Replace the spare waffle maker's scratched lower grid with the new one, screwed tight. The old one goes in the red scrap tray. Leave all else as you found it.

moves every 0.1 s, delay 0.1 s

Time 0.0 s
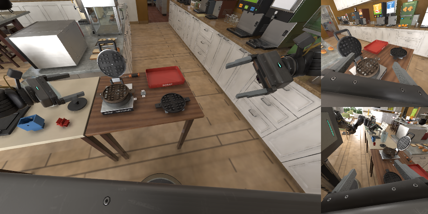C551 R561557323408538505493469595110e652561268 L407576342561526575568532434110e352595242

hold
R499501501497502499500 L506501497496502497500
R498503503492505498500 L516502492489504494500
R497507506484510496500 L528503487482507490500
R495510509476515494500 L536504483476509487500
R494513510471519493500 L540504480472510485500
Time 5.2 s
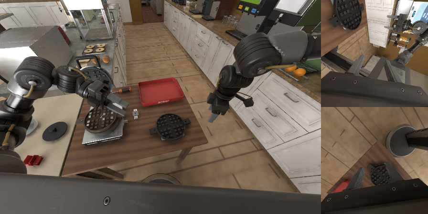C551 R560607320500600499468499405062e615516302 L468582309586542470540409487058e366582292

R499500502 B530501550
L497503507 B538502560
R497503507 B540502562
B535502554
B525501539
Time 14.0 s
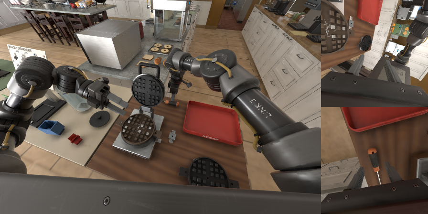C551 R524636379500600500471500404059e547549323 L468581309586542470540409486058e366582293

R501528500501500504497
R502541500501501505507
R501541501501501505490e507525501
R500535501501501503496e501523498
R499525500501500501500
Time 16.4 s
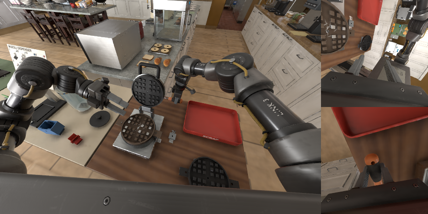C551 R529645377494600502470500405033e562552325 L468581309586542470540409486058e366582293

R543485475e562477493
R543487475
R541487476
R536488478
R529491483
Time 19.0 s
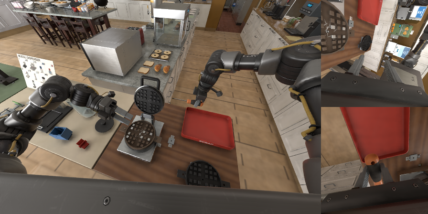C551 R558633361494600502470500405033e600538318 L468602309586542470540409486058e366591287

R500477500e500477500 Le501485494
R500480500e500479500 L500500499e501486495
R500482499e500481500 Le502487495
R500484500e500483500 Le502489496
R500486500e500486500 Le501490497
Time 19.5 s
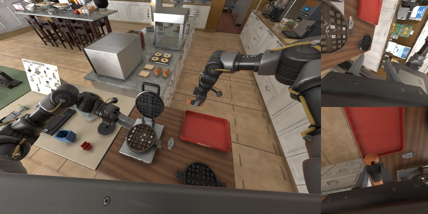C551 R558633361494600502470500405033e600539318 L468613309586542470540409486058e367595285

R500488500e500489500 Le500493498
R500491500e500493500 L500499500
R500494500e500495500
hold
L500499500
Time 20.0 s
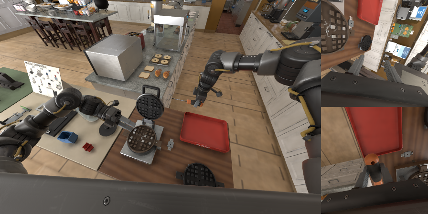C551 R558633361494600502470500405033e600538318 L468617309586542470540409486058e367596284

hold
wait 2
R496502486501491501500
R491506472502480501500
R486510458503471501500
R482511452504466502500
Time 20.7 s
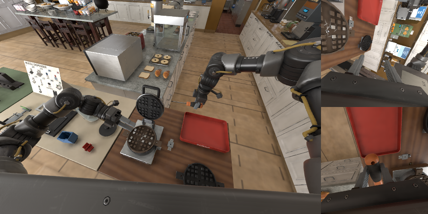C551 R556635356493600503481501402033e602538317 L468617309586542470540409486058e367596283

R480511451504464502500e509499496
R479509453504463502500
R478508457505463501500
R476507459505463501500
R474506461505463501500
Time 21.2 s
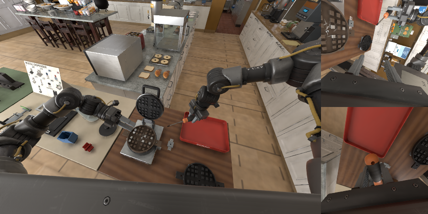C551 R547639334489599505540509409033e605538316 L468617309586542470540409486058e367596284

R474503464505464501500
R473502467506464501500e481501508
R471501470506463502500e474500509
R469499473507464501500e471500510
R468497476507464501500e469501509
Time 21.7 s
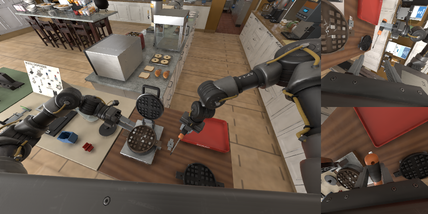C551 R535641318484599506582516446033e596540319 L468617309586542470540409486058e367596284

R467496479507464501500
R466495482507464501500
R465493484508464500500
R463492487509464500500
R462490490509464500500e461491503
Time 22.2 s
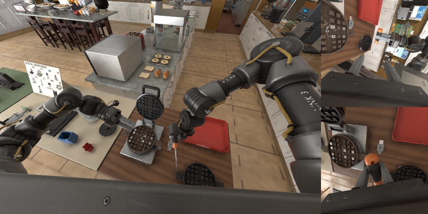C551 R517640306479598507597520512033e580540323 L468617309586542470540409486058e367596283

R461488493509465500500
R461487496509466500500
R461487498509467500500
R463486501509469500500
R465486502508471500500
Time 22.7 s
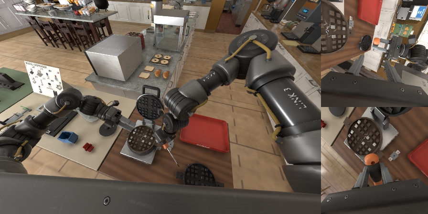C551 R498635303475596508573513567033e562536324 L468617309586542470540409486058e367596284

R467486503508473500500
R469487503507476500500e477487494
R475489503506481500500
R482492502504486500500
R491496501503492501500
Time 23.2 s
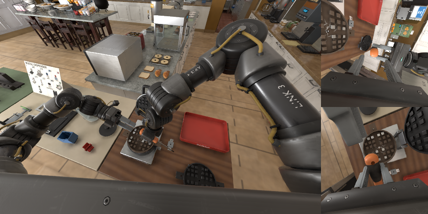C551 R483628304472596509537502593033e550530321 L468617309586542470540409486058e367596284

R497498500
hold
hold
R500500500
R500500500500500499500 L506503497
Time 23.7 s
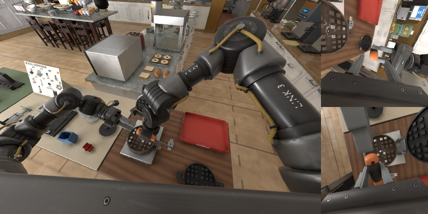C551 R480627305470595509530500595033e548529321 L468617309586542470540409486058e367596283

R500500500 L517509493500499500500
L528515490500498500497
L534518488500498500507
L533517489500498501504
L526513491
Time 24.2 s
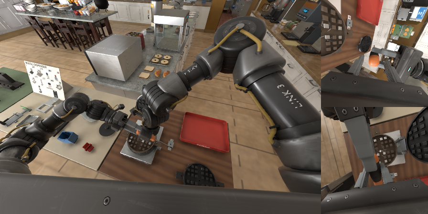C551 R480627305471595509530500595033e548529321 L477622306586542472540409487058e372602284

L516508495
hold
hold
L500500500
L500500500501500500460
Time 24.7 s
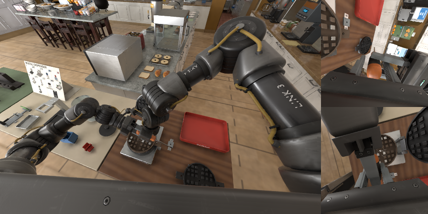C551 R480627305471595509530500595033e548529321 L484626304586543473541410487052e377607285

L501500500501500500460
L500499500500500500460
L500499499500500500463
hold
hold
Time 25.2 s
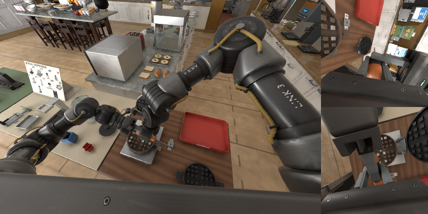C551 R480627305471595509530500595033e548529321 L484626304586543473541410487029e377607285

hold
hold
R500501500500500500521
hold
hold
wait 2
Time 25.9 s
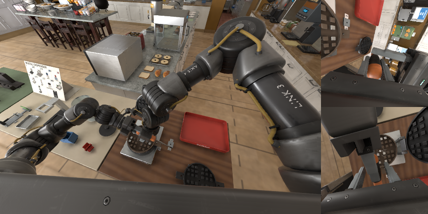C551 R480627305471595509530500595054e548529321 L484626303586543473541410487029e377607285

hold
R505494498 L496498502501501500500
R512483496 L487493505504503501500
R521473495500500501500 L484491507511506504500
R530467494500500502500 L488493507519511507500
R537476498502500506500 L494496506525515509500e502473528
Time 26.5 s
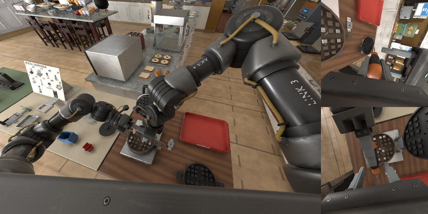C551 R486620303470595509530500595054e553525320 L480623305583549473543413476029e375603286

R541497507504500511500 L497497507526516509500e502466531
R541517515505500517500 L497497507526517510500e501458532
R539526518506500521500 L496498508525519510500e504454533
R535527515507500525500e615588479 L495498508523519510500e509456531
R530525508508500528500e618601453 L496498506520518510500e510461527
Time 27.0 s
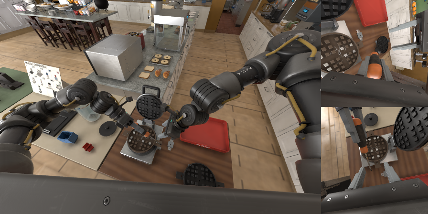C551 R504622308448584516530500595054e587535321 L477622309565572477541441430029e376586301

R525520502509500530500 L496497504518518509500e514462525
R515514492511500533500 L495498503518520510500e517457526
R505505485512501534500 L494499505517521511500e519453525
R496499482511501530500 L493500506517523512500e524451525
R492495485509501523500 L492501507516524512500e528453524
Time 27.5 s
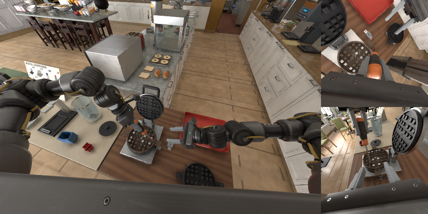C551 R511630306414544526530501595054e632582290 L474622312544588484521473406029e382566314

R492495490505501514500 L492502508515525513500e531453522
L492503508514526514500e536452519
L494502507512527514500e541454516
L494504507511527515500e543459514
L495502507509526514500e545462510
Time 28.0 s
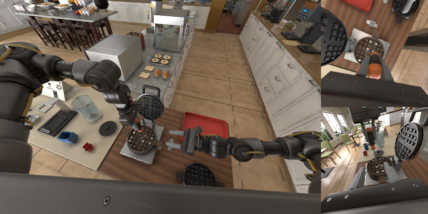C551 R510629302409528529531500595054e635594278 L471623315518598493480496402029e398543324

L495503506508523513500e541471508
L495507504505516509500e530487505
L497512503503509505500
L498511501501503502500
L499505500
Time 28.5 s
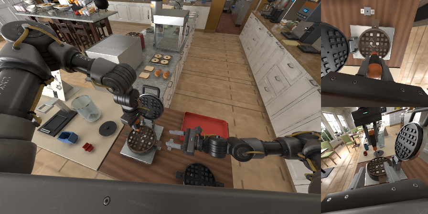C551 R510629302409528529531500595054e635594279 L469627318500600500453500412029e414532328

R499500500
L501500499
hold
hold
hold
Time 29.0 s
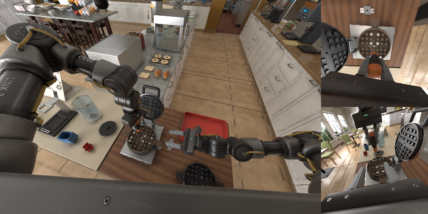C551 R510629302409528529531500595054e635594279 L469628317500600500453500412029e415534328

L499505501500500499500
L499509501500500498500
L499510501500500498500
L500507500
L500506500
L500505500500496500500
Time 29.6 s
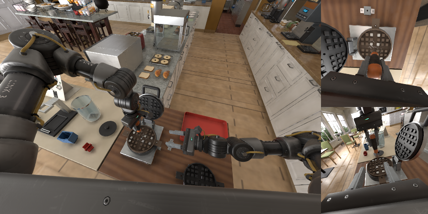C551 R510629302409528529531500595054e635594279 L469631318502600500453501412029e414537328

L500503500500477500500
L500501499500456500500
L500501499500442500500e501501501
L500501500500439500500
L500501500500439500500
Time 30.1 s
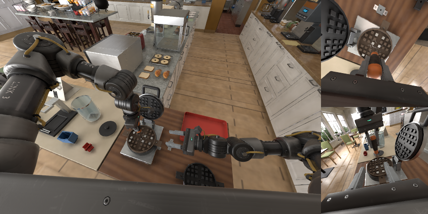C551 R510629302409528529531500595054e635594279 L469632318502600501500501400029e414539329

L500501500500440500500e503501501
L500501500501439500500e509490500
L500501500500439500500e509488500
L500501500500438500500
L500501500500439500500
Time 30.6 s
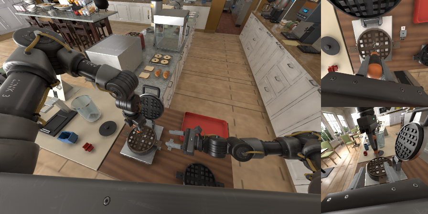C551 R510629302409528529531500595054e635594279 L469632318501600502580501440029e417536329

L500501500500439500500e504501501
L500501500500439500500
L500501500500439500500
L500501500500440500500
L500501501500439500500e501502500
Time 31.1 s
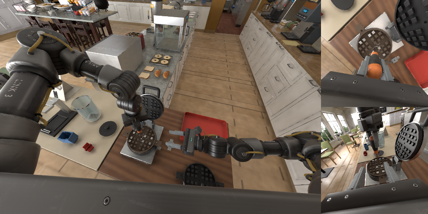C551 R510629302409528529531500595054e635594279 L469633318499600502593501538029e418537329

L500501501500439500500
L499501500500439500500
L499501500500439500500
L499501500500439500500e496503500
L499501501500439500500
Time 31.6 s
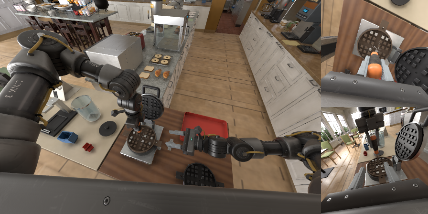C551 R510629302409528529531500595054e635594279 L469632318498600499504501600029e417538329

L499501500500439500500
L499500500500443500500e496503499
L499496500500462500500
L500493500500487500500e503484498
L500493500500521501500e507479499
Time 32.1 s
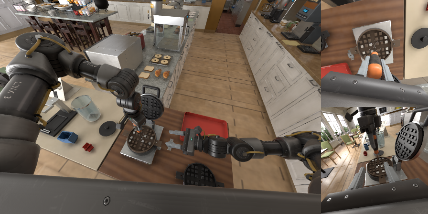C551 R510629302409528529531500595054e635594279 L469632318500600498422501563029e415539329

L501496500500547501500e507484500
L501498499500561500500e505493500
L500499500500564500500
L499500500500564500500
L499500500500564500500e506496499
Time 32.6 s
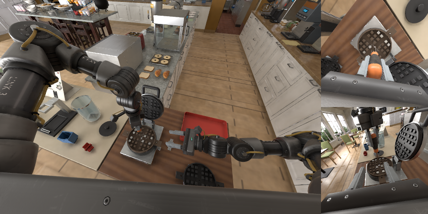C551 R510629302409528529531500595054e634594279 L469630318498600499482501598029e417533329

L500500499500564500500
L501499499500564500500
L501499499500565500500e501498500
L500500500500564500500
L499500500500563500500e501496499
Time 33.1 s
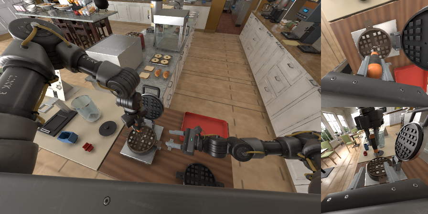C551 R510628302409528529531500595054e635594279 L469630318498600501572501570029e419531329

L499500500500564500500
L500499500501565500500e496503500
L500499499500564500500
L499500499500565500500
L499500500500565500500e494499499
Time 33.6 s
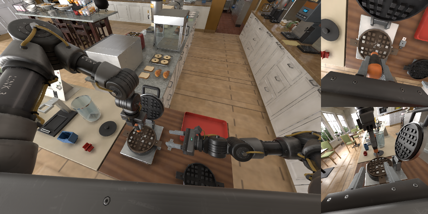C551 R510629302409528529531500595054e635594279 L469630318500600503591501459029e418532328

L499500500500565500500
L500499500500564500500
L500500500500564500500e496498499
L500500500500564500500
L500500500500564500500
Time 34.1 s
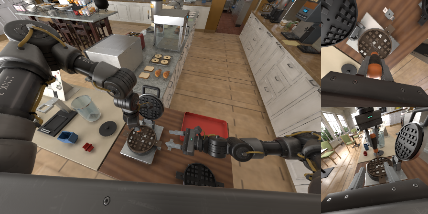C551 R510629302409528529531500595054e635594279 L469630318502600501506501400029e416532328

L500500500500560500500
L500504500500540500500
L500508500500514500500
L500507500500479500500e503503501
L500503500500454500500e503501500
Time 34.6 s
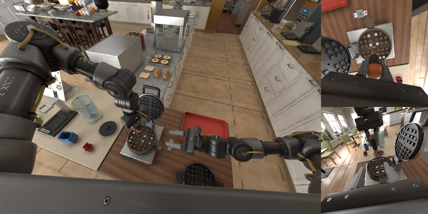C551 R510629302409528529531500595054e635594279 L469631318502600500434501425029e415533328

L500501500500440500500
L500501500500436500500
L500501500500435500500e503502501
L500501499500435500500
L500501499500436500500
